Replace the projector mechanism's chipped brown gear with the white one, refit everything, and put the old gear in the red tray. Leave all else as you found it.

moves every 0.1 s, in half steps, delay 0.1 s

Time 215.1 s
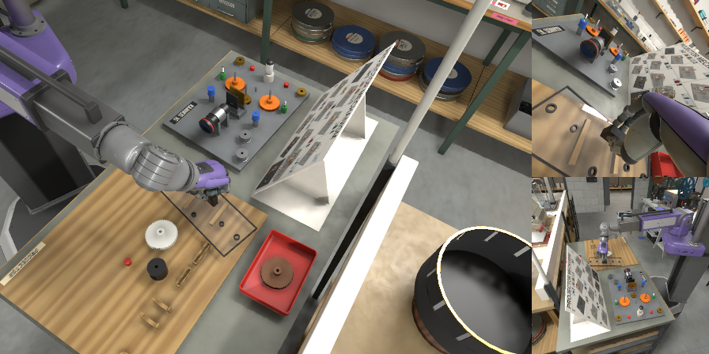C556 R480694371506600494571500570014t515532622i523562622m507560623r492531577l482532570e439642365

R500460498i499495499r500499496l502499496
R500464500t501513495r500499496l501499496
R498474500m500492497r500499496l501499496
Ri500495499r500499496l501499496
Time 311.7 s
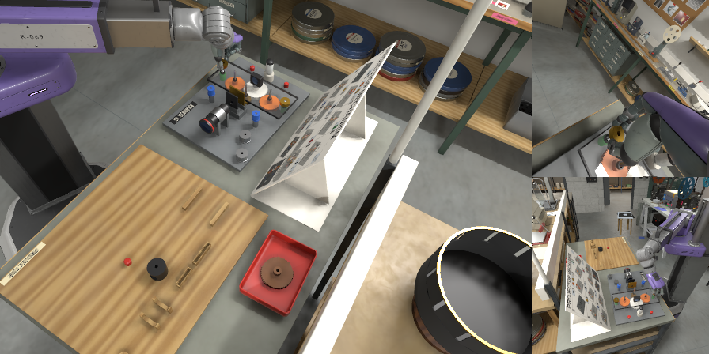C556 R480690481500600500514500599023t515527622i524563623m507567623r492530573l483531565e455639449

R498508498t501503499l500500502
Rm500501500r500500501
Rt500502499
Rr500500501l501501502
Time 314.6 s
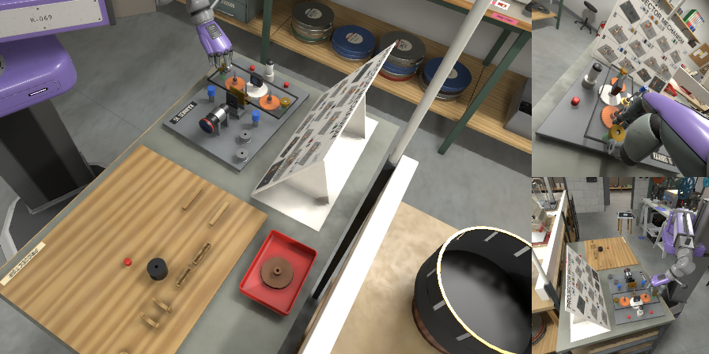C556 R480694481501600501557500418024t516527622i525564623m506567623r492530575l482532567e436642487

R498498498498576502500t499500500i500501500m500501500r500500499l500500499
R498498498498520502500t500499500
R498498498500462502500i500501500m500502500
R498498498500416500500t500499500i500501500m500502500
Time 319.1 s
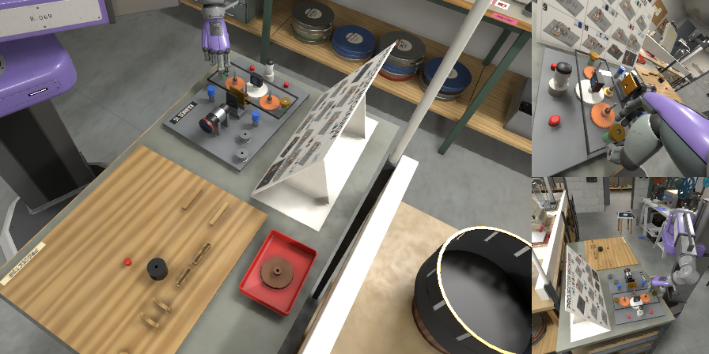C556 R480694481499600500523500403040t515520622i524575623m507575623r491530576l482532567e448642495

R498498496502386500500
R498498496502378498500l500500501
R496498498502376498500
R498498498502376498500l500500501
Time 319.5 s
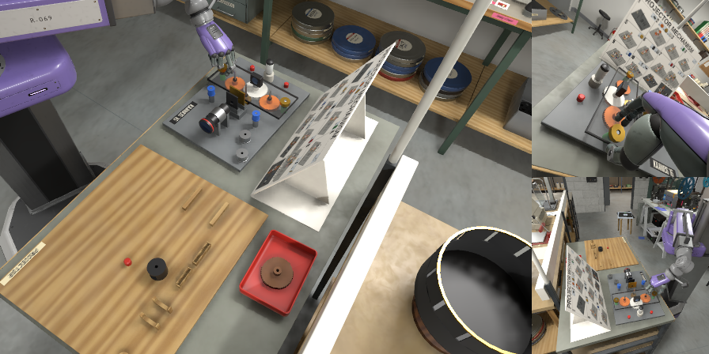C556 R480694481498600500580501441040t515520622i524575623m507575623r492531578l482533569e433642483

R498498498502376498500
R498498496502378498500l500500501
R500498496504380498500
R502498498504380498500
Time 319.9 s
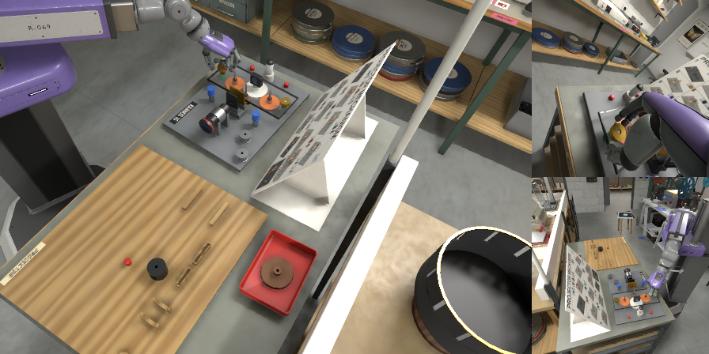C556 R479694481498600498598502519040t515520622i524575623m507575623r492531578l482532570e430641465

R502496498504376500500t500503500i500499500m500498500
R500496498504374500500t500505500i500496500m500496500
R500496500504380502500t500505500i500492500m500496500
R498498500504398502500t500504500i500496500m500496500
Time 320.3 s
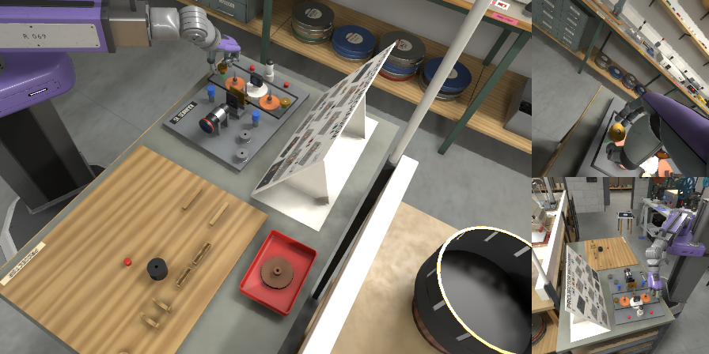C556 R480694481500600498554501584036t515522622i524574623m507573623r492531578l482532570e443642452

R500498498502430502500t500504500i500497500m500496500
R498498498502490502500t500504500i500497500m500496500
R498498500500546502500t500503499i500499500m500499500
R496500500500590500500t501511497i499496500m500496499r500499497l501499498
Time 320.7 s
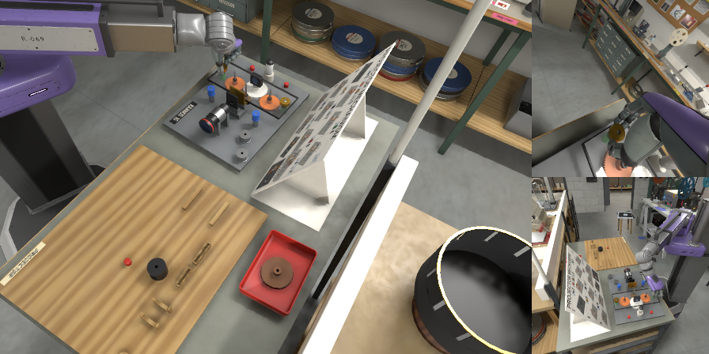C556 R480694481500600500510500599026t515527622i524568623m507568623r492531578l482532570e455642449

R498500500500612500500t503519493i499492498m499492497r500499496l502499496
R498498500500622500500t504521492i499490497m499491496r500499496
R498498500500624498500t504521492i499489497m499490496r500499496l502499496
R498496500500620496500t504520493r500499496l501499496
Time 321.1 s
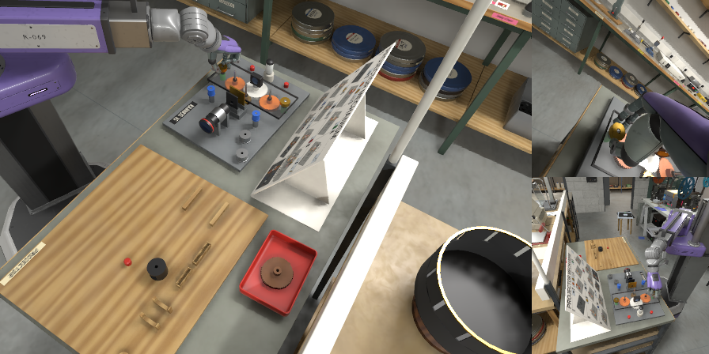C556 R480694480498600499571502570021t514530621i524566622m506566622r492530575l483531567e439642453

R498496500500618496500m500491497r500499496l501499496
R498496502500620498500r500499496l501500496
R500496500498624498500r500499496l501500497
R500496500498626498500r500499496l500500497
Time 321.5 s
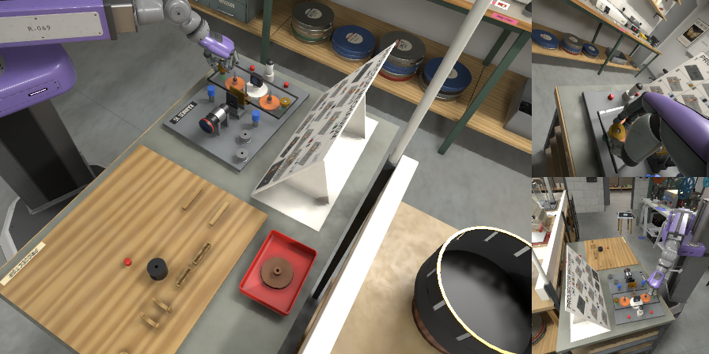C556 R480694480498600501600502498021t514530621i524566622m506565622r492529571l484530561e429642468

R500496500498626498500t503518494r500499496
R500496500498626498500t503518494i498490498m500492498r500500496l500501498
R502496500498622500500t502512497i498493499m500495499r500500498
R500496500498604500500t501504499i500498500m500499500r500500501l500500501
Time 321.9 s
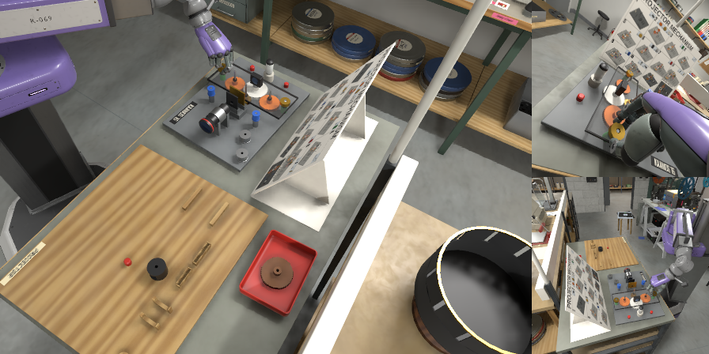C556 R480694481500600501566501425021t514530621i524566623m506565622r492528566l483530558e436642486

R500496500498574502500t501500500i500501500m500501500r500500502
R500496498498516502500m500501499
R500496498498460502500t501500499i500501499m500501499
R500498496498414500500t501500499i500501499
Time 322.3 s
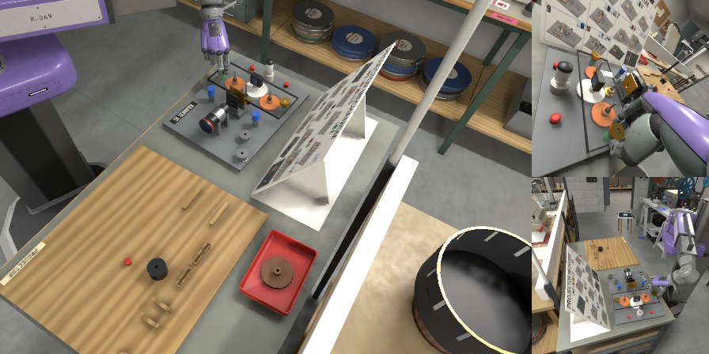C556 R480694481500600501523501403024t513528622i524567623m506567623r492528568l483530559e447642495

R500498498500390500500t500498499i500504500m500503500
R498498498500378500500t501492500i500507500m500507500r500501503l500500502
R498498500502376498500t501491501i500506501m500506501l500501505
R498498500502376498500t501495501m500504501r500500503l500500505
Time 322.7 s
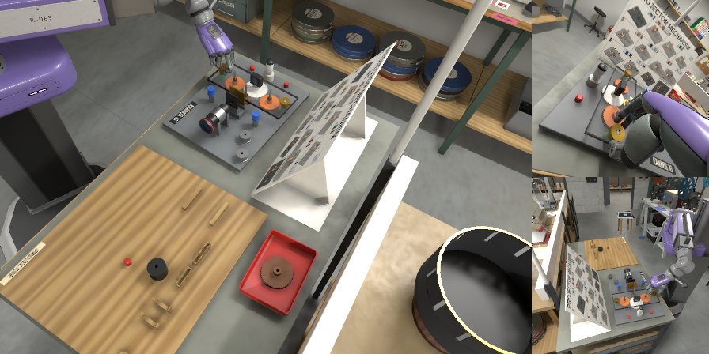C556 R480694481499600500578501438031t514525621i524571622m506570622r492528569l483530559e434642484

R498498498502376498500m500502501r499502505l499501506
R498496498502380498500m500501500r499502505l499501505
R500496496504382498500t500501500r499502505l500501504
R502496496504380500500
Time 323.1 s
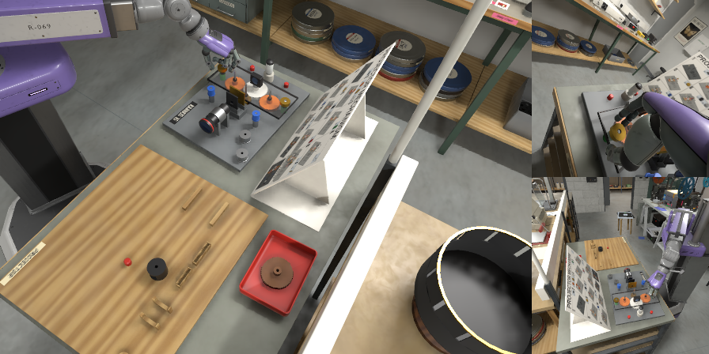C556 R479694481499600498599501515040t515519622i524575623m506575623r492530575l482531566e429642466

R502498496504378500500t500502500i500497500m500498500l500501504
R502498500504374500500t500505500i500494500m500495500l500501503
R500498500504380502500t500505500i500493500
R500498500502394502500t500505500i499494500m500495500
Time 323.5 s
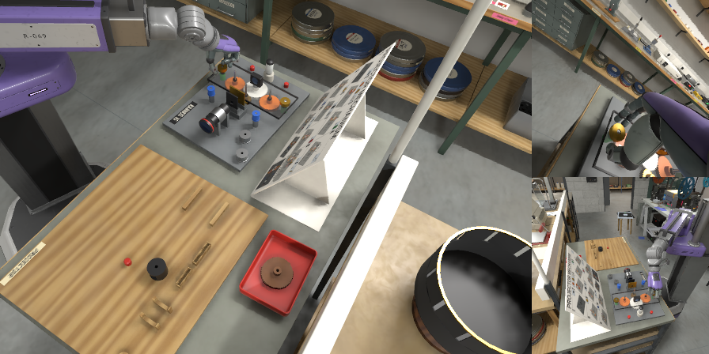C556 R480694481500600498557501582036t515522622i524572623m506573623r491531578l482532570e442642452

R500498498502416502500t500504500m500495500
R500498498502450502500t500504500
R500498500502478502500t501506498i500496499m500498499r500500499
R498498500t501513496i499491498m500494498r500499496l501499497
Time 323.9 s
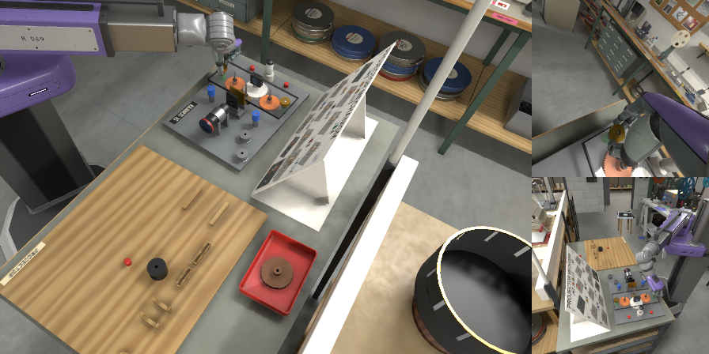C556 R480694481501600499503500600025t515527622i523567623m506567623r491531578l482532570e457642449

Rt501515495i499490498m500493497
Rt501515495r500499496l502499496
R498498498500516500500t501516495r500499496l502500496
R498498498500542500500i499491498m500493498r500499496l502500496
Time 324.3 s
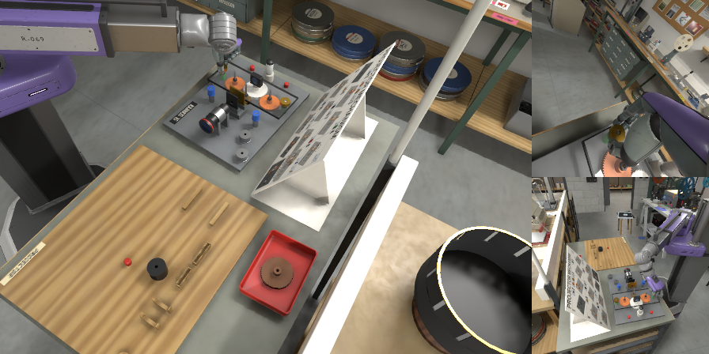C556 R480694481500600500501500600022t515528621i524564623m506566622r491530575l483531566e458642449

R498498498500574500500t501514495i499492498r500499496l501499496
R498498498500600500500t502513496m499493498r500499496l500499496
R498498498500616500500t502511497i499494499m499495498r500499496
R498498496500622498500t502509498r500499496l500500498
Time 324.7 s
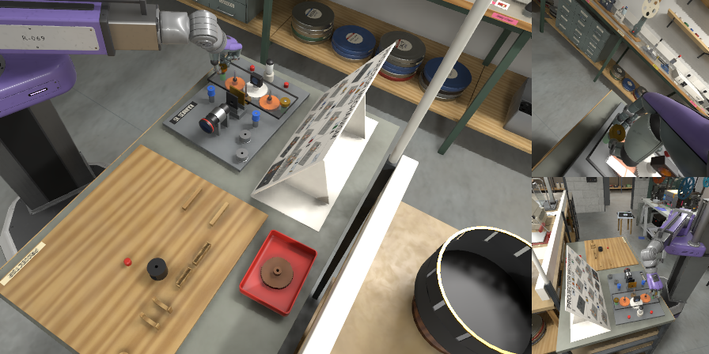C556 R480694481499600500552501586022t514529621i524564623m506566623r491529570l484530560e447642450

R498498496500622498500t502508498i499494499m500496499r500499496l500501498
R498498498498622498500t501506499r500500496
R498498498498620498500t500503499i499495499m500497499
R498498498498620498500t500501499m500497499r500501499l501500503
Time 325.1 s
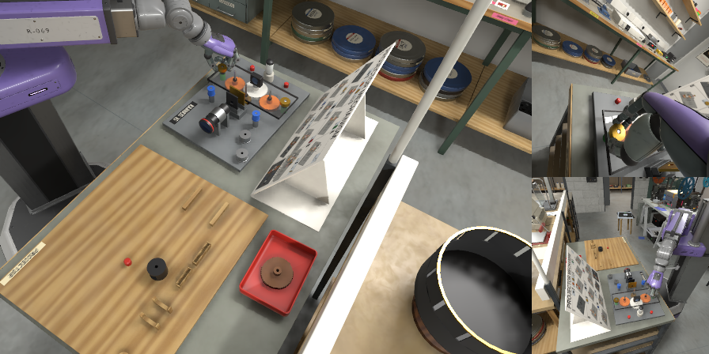C556 R480694481498600500598501521022t515529622i525565623m506567623r492528566l483531557e431642461

R498498498498624498500i499496499m500498499r500501501l500500505
R498498498498626498500t501502500m500496499r500501503l500500506
R498498498496624498500t501506499i498493499m500494499r500501501
R498496498496624500500t501511497i498490498m500492498r500500498l501500501
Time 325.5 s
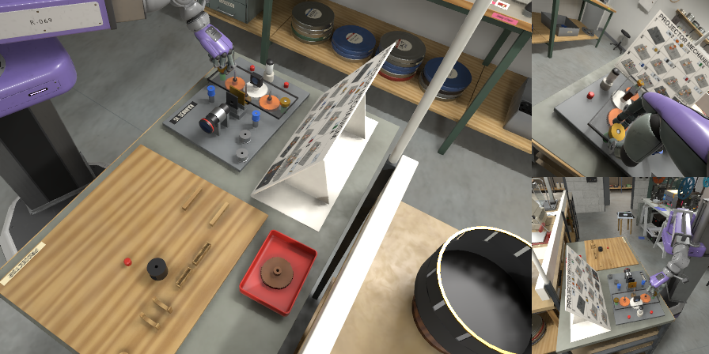C556 R480694481500600501582501443023t516528622i525566623m506567623r492529570l483531561e431642479

R498496498498616502500t500506498i499495499m500496499r500500498l500500499
R498498498498600502500t499500500i501500500m500501500r500500499
R498498498498560502500t499499500i500501500m500502500
R498498500498500502500i500502500m500502500
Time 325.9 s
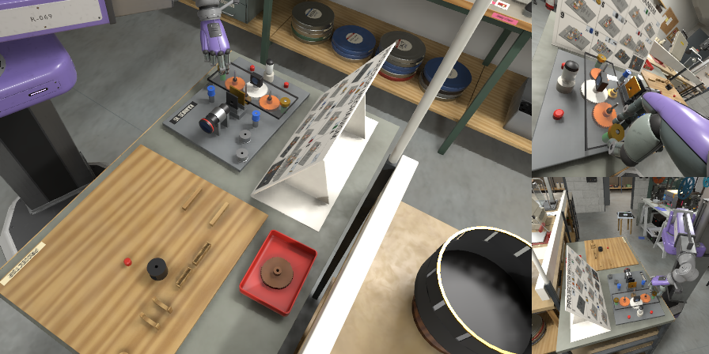C556 R480694481501600501524500403024t516527622i525566623m506567623r492529569l483531561e445642493

R498498498500442502500t500499500m500502500
R498498498500402500500t500498500i500501500m500502500
R500498498500384500500t500495500i500504500m500505500
R500498498500374498500t500493500i499508500m500506500r500501503l500500504
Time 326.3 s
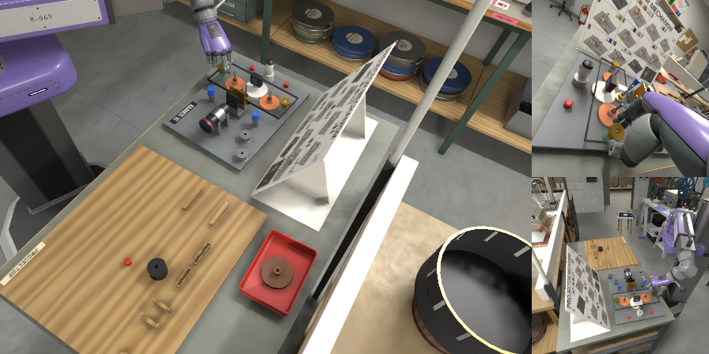C556 R480694481499600500559501420028t515526622i525568623m506570623r492530569l482531561e440642490

R500498498502374498500t500495500m500504500r499501504l500501506
R500498498502374498500r499502504
R500498498502376498500r500501503l500502504
R500496498502378498500r500501503l500501502
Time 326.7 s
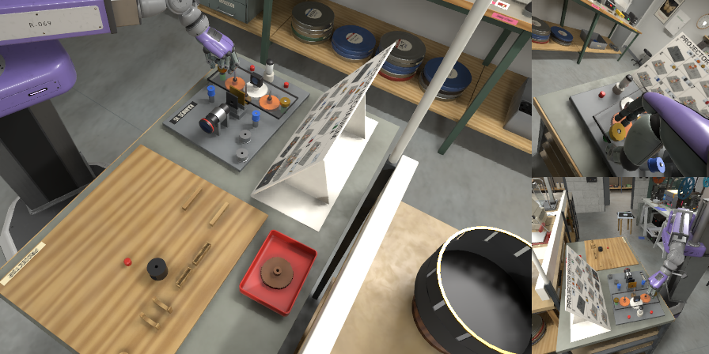C556 R480694481498600499599502490040t515520622i524576623m506575623r491531574l482531566e429642473

R500496498504380498500i500499500r500500502l500501502
R502496498504378498500r500500502l500500502
R502496498504376498500t500503500i500494500m500497500r500500502l500500503
R502496498504374498500t500505500i500492500m500494500l500500503
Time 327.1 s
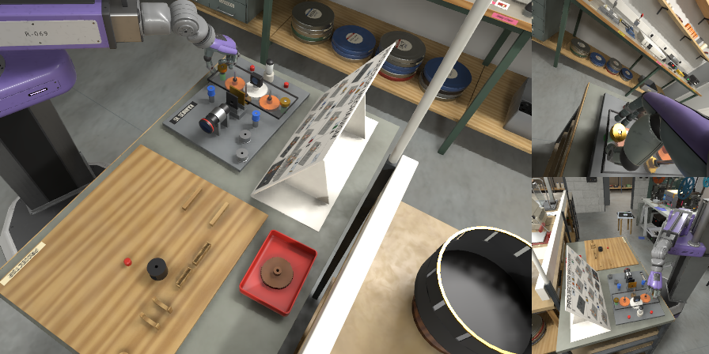C556 R479694481499600498576502565040t515520622i524575623m506575623r491532577l482532568e435642457

R502498498504382500500i500492500
R502498496504398500500t500504500m500494500
R502498496502434500500t500504500
R500496498502494500500t500504500
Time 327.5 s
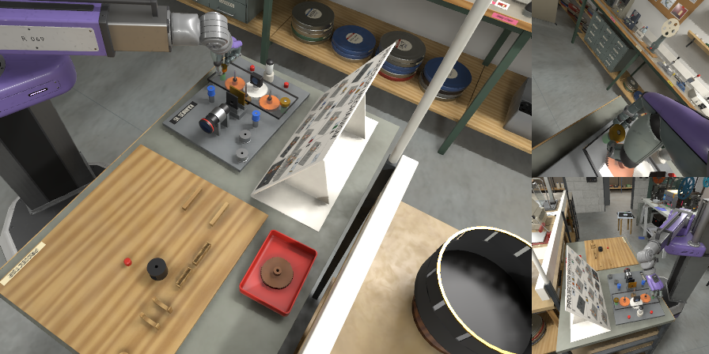C556 R480694481500600500513500599027t515525622i524566623m506567623r491532578l482532570e453642449

R498498498500552502500t500502499i499495499m500498499
R496500498500594500500t501509497i499491498m500494498r500499496l501500498
R496500498500614500500t502514496i498489498m499492497l502499496
R498498498500622498500t502512496i499491498r500499496
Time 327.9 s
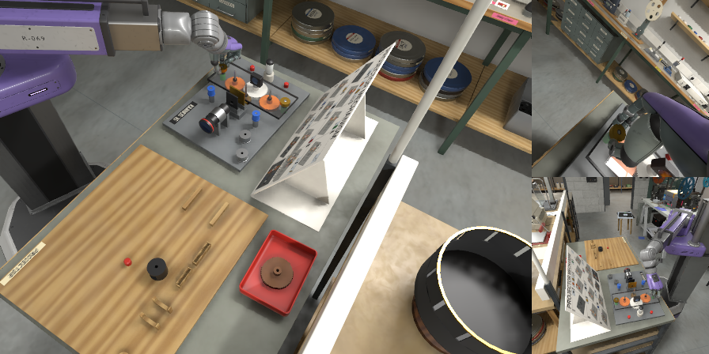C556 R480694481499600499548501588022t515528621i524564623m507566623r491531577l482532569e448642450

R500498498500624498500t502511497m499492497r500499496l502499496
R500498496498620496500t501507498i499493499m500494498r500499496l501499496
R498498496498618498500t501503499i499495499m500496499r500499496l501499496
R498498498498622498500t500501500i499496499m500497499r500499496l501500496
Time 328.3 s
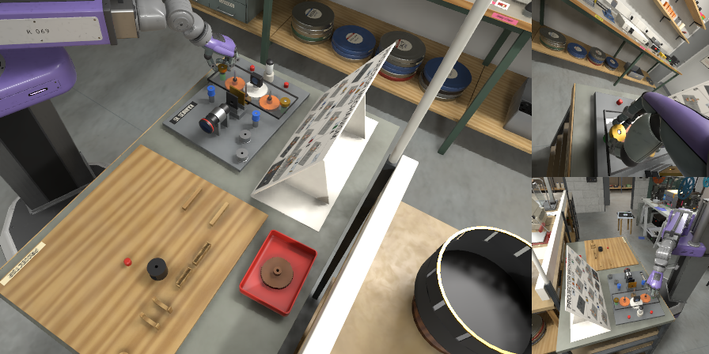C556 R480694481499600500597501526021t515529621i525564623m506566623r492530573l483530564e431642460

R498498498498622498500t500499500i499497499m500498499r500499496l501500498
R498498498496624498500l500501500
R498498498496624498500m500497499r500500499l500501502
R498498498496626500500t500503499i498495499m500496499l500501503
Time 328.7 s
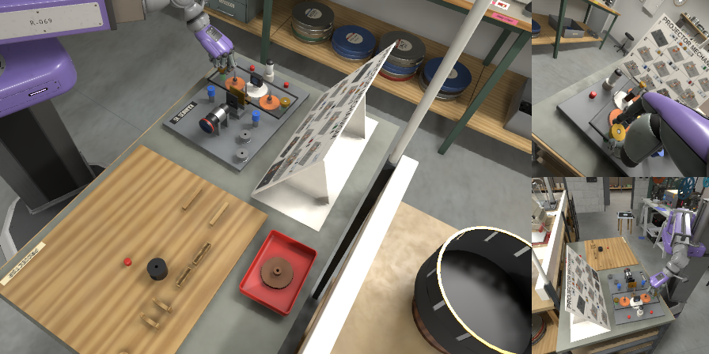C556 R480694481499600501585501447024t515527621i525565623m506567623r492529569l483530561e430642478

R498498498498620500500i499496499m500497499l500500501
R498496498498602500500t500501500i500499500m499500500l500500499
R498496498498578502500t500499500i500501500m500501500
R498496498498544502500i500501500m500502500
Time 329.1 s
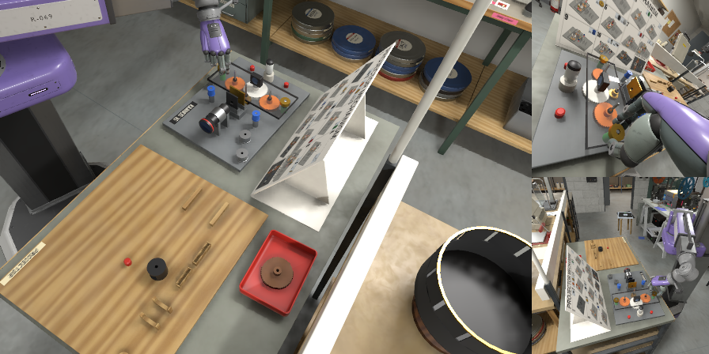C556 R480694481501600501526500403024t516527621i525566623m506567623r492529570l483531561e444642493

Rt500499500
Rt500498500i500501500m500502500
Rt500496500i500503500m500504500
Rt500493500i499511499m500507500r500501503l500500504
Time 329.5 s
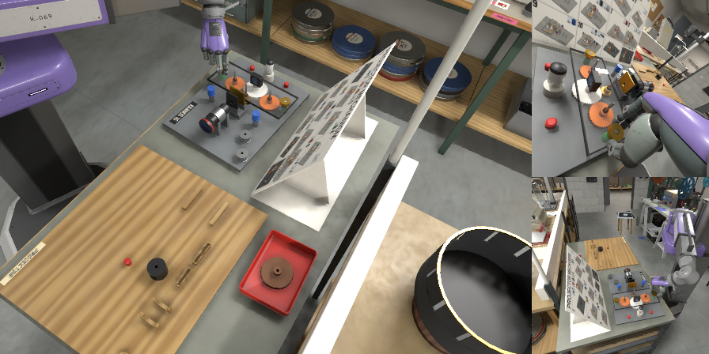C556 R480694481500600500514500401028t516526621i525568624m506569623r492529569l483531561e450642495

Ri499509499m500505500l500500505
Rt500497500i499505499r500501503l500500503
Ri499500500r499501503l500501502
R500498498500480500500t500500501r499501503l500501502
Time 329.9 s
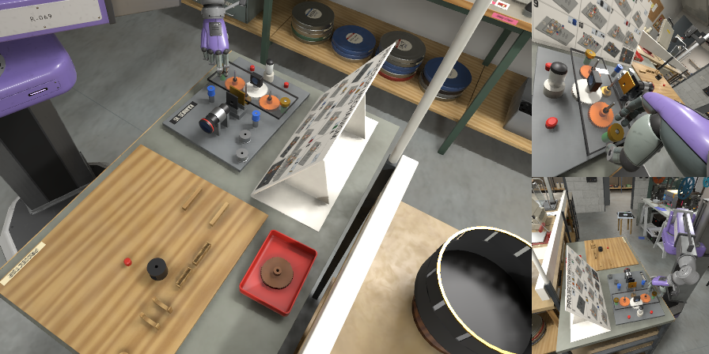C556 R480694481500600500514500401041t515520621i524576623m506575623r492530573l482531565e450642496

R500500498500452500500i500499500r499501503l500501502
R498500498500420500500r500501502l500501502
R498498498502396500500r500500502l500501502
R498498498502382500500l500501502
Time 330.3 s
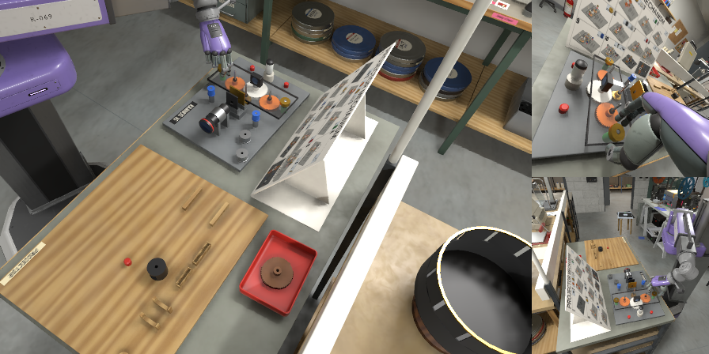C556 R480694481499600500549500413040t515520622i524575623m506575623r491532576l482532567e443642492

R498498498502378498500l500500504
R498498498502378498500l500500503
R498498496502376498500l500500501
R500498496502376498500l500500501
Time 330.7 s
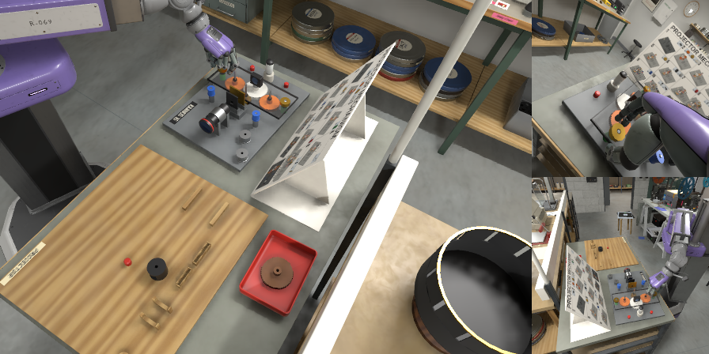C556 R480694481498600499597502476040t515520622i524575623m506575623r491531578l482532570e430642476

R500498496504382498500
R500498498504382498500
R500498498504378500500t500501500
R502496498504376500500t500504500i500497500m500496500
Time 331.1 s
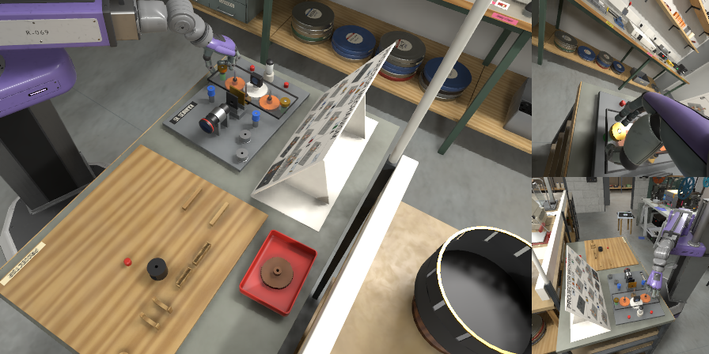C556 R479695481499600498584501554040t515520622i524575623m506575623r491531578l482532570e432642459

R502494498504376500500t500506500i500496500m500495500
R500496500504386500500i500496500m500495500
R500496500502406502500t499505500i500496500m500495500
R500498500502454502500t499504500i500496500m500496500
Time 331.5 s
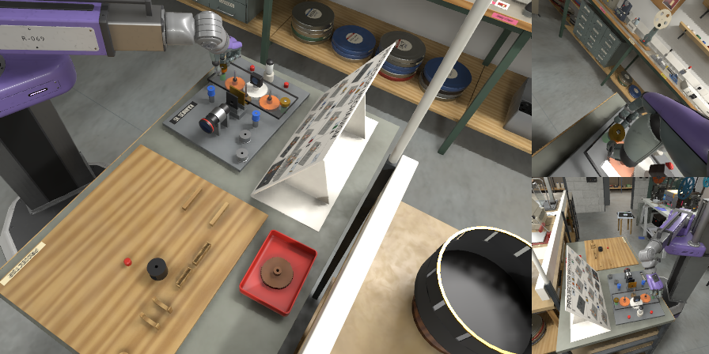C556 R480694481501600499522501598030t516525622i524571623m506570623r491531578l481532570e450642450

R498498500502512502500i500496500
R496500500502566502500t500504499i500499500l501500500
R496500498500602502500t502511496i499496499m500496498r500499496l501500498
R496500498500618500500t503518494i499494499m500492497l502499496
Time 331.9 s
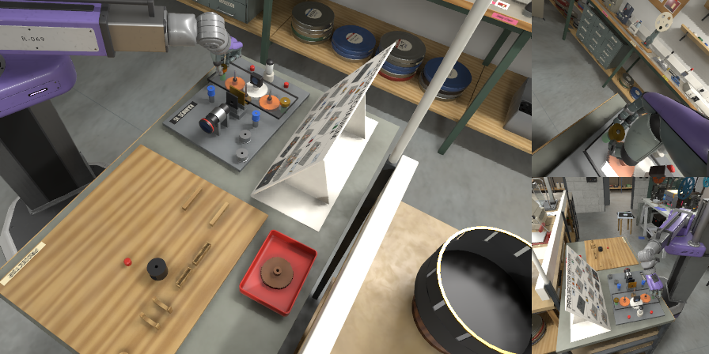C556 R480694480500600500535500594025t513528622i524567623m506567623r491531578l482532570e451642449

R496498500500624498500t503516494r500499496
R496498502500624498500t503517494i499492498m499491497r500499496l502500496
R498498502500622498500i499491498r500499496l502500496
R498498502500620498500t503515495i499492498r500499496l501499496
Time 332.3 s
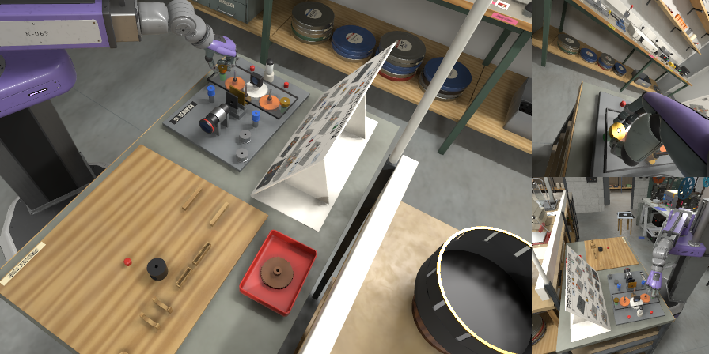C556 R480695480498600500592501538021t513530621i524567623m506566622r491530574l483531565e433642458

R498496502498622498500r500499496l501499496
R498496502498624498500r500499496l500499496
R500496502498624498500r500499496
R500496500498624498500r500499496l500501498
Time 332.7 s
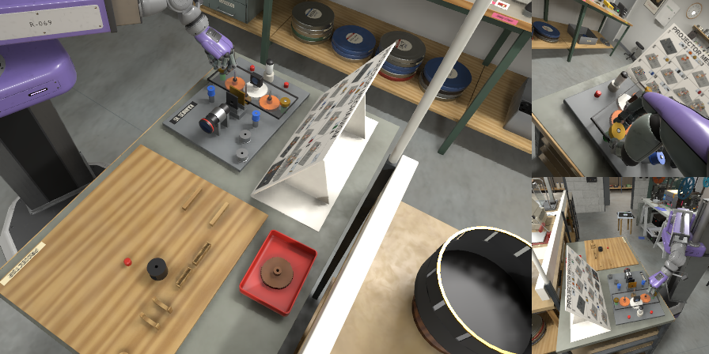C556 R479694481499600501591501459021t513530621i524567623m505566622r492529569l483530559e429642475

R502496500498624500500r500500496
R502498500498616500500t501508498i499496499m500496499r500500499
R502498500498596502500t500501500i500501500m500501500r500500502l500499501
R500498498498554502500t501500500l500499501
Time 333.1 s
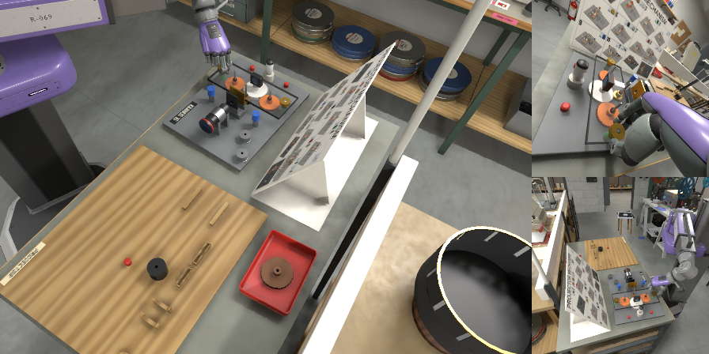C556 R480694481501600501536501407022t513529622i524567622m505566622r492528567l483531557e442642491

R500498498498494502500t501500500i500501500m500501500
R500498498498438500500t501500500i500501500m500501500
R500500498500402500500t501499500i500502500
R500500496500384500500t500495499i500505500m500505500l500500501
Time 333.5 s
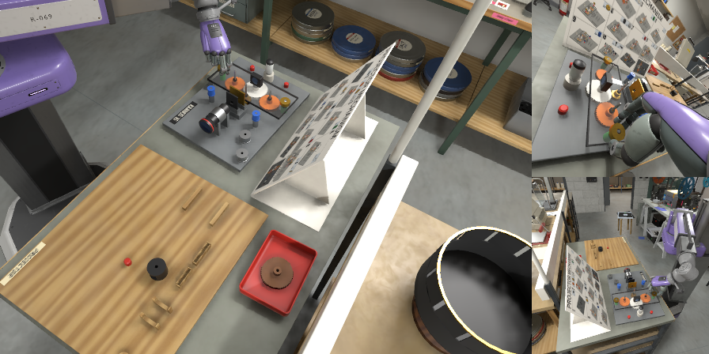C556 R480694481500600500545500411025t513528622i524569623m505568623r492528569l483530558e444642493

R498498498500376500500t501493500i500507500m500507500r500502505l500501506
R498498498502376498500t501494500i500505500m501506500r500501504l500500504
R498498498502376498500i500502500l500501508
R500496496502378498500t501498500r500501503
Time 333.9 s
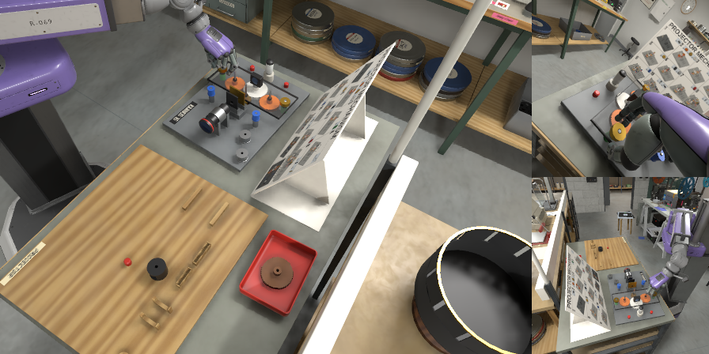C556 R480695481499600499596501472038t514521622i524575623m506574623r492529573l483530563e430642477

R500496496502380498500r500501503l500501504
R502496496504382498500r500501503l500501503
R502498498504380500500r499501502
R502496498504376500500t500503500i500499500m500497500l500501503
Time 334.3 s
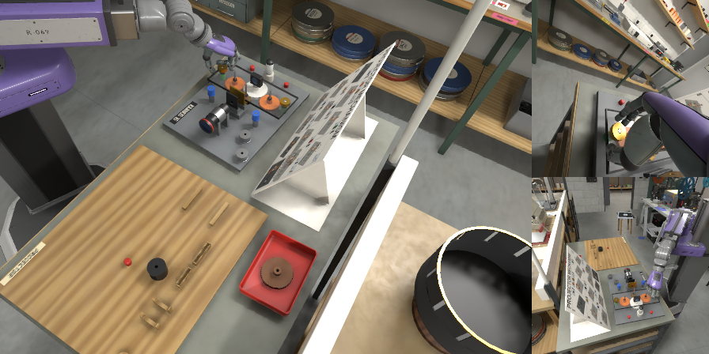C556 R480695481499600498586501550040t515520622i524575623m506575623r492530577l483531568e432642460

R502496498504376500500t500504500i500495500m500495500
R502496498504384502500t500504500i500492500l500501502
R500496498502400502500t500504500i500497500m500495500
R498496498502428502500i500497500m500495500
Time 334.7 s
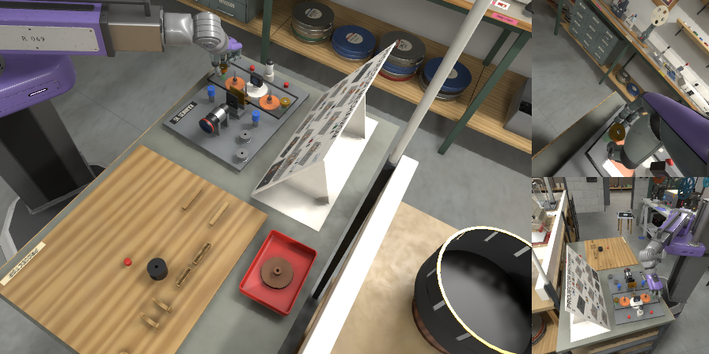C556 R480695480501600499525501597031t515524622i524569623m506570623r491531578l482532570e449642450

R498496498502462502500t500503500i500497500
Rt500503500m500501500
R498498498500498502500t500503499i500501500m500498499
Rt501509497i499497499m500494498r501499496l501500498
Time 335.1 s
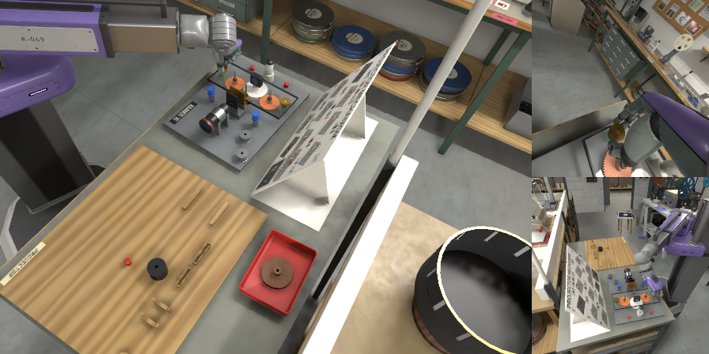C556 R480694480501600500501500600026t515527622i524568623m506569623r491531579l482532570e458642449

R498498500500502500500t501510497i499496499m500492498l501499496
R500498500500526500500t501507498i499497499m500494498r500499496l502499496
R500498500500554500500t501509498i499497500m499493498r500499496l502499496
R498498500500586500500t501512496i499496499m499492497r500499496l501500496
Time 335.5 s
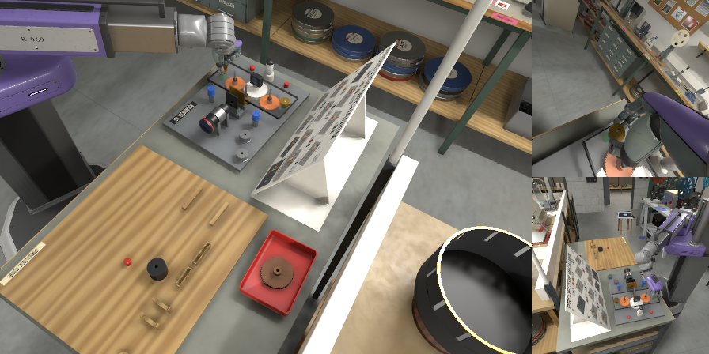C556 R480694480500600500511500599023t516529621i523567622m507567623r492530575l483531566e457642449

R498498500500608500500t500513496i499495499r500499496l501499496
R498498498500620498500t500515495i500494499m500492497r500499496l501499496
R498498498500622498500t501517494i500493499m500491497r500499496l501500497
R500498498500620498500t501518493m500490496r500499496l500500498
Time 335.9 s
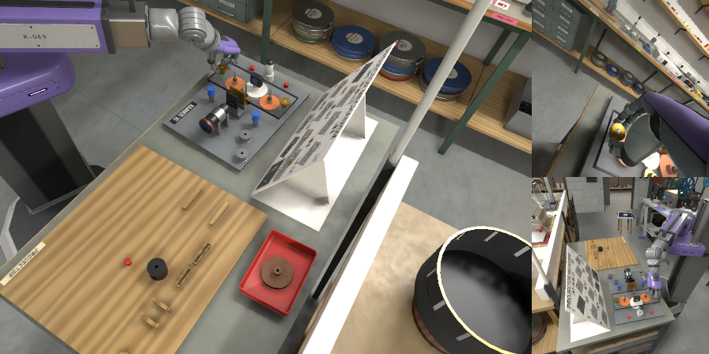C556 R480694480499600500574501567022t515530621i524566622m506567623r492529570l484530560e440642453

R500498498500620498500t501519494i498491498m500487496r500499496l500501498
R500498500498620498500r500500496
R500498500496620498500
R500498500496622498500t501517494i499492498m499488496r500500497l500500499
